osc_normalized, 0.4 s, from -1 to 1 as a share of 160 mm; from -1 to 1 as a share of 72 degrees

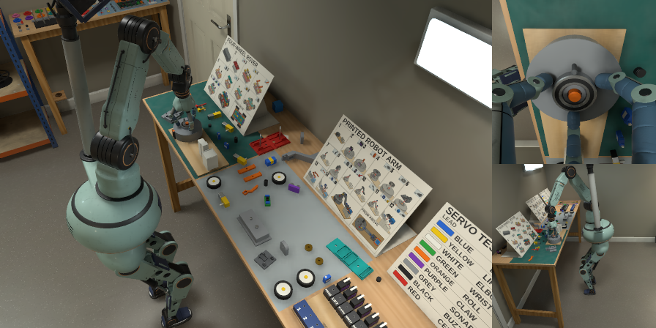R 317 262 915, 0 -1 -100, 87 -50 0, 58, tips 0 -38 146, 32 19 146, -32 18 147. Base. Camera -110 -1071 2008, 34 63 -70, 88 -48 -1

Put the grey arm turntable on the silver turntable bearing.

[-0.004, 0.007, 0.208, 0.000, 0.000, 0.014, 0.11, 0.000, 0.000, 0.000, 0.000, 0.000, 0.000, 0.006, -0.004, 0.000, 0.000, 0.000, 0.000]
